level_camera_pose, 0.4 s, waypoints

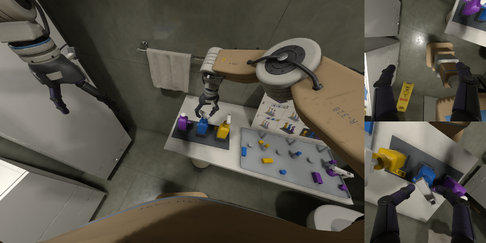R 123 491 418, 0 100 -1, -99 0 -16, 43, tips 0 -30 146, 0 29 146. L -267 260 242, 0 100 0, 100 0 3, 126, tips 0 75 146, 0 -74 147. Base. Camera 685, 0 79 61, 100 0 0
R531623355500600499401500484043t500500500i500500500 L433565310500600500600500503126t500500500i500500500 B500500500

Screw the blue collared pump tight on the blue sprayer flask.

R531631355500600500401500484032t500505500i500495500
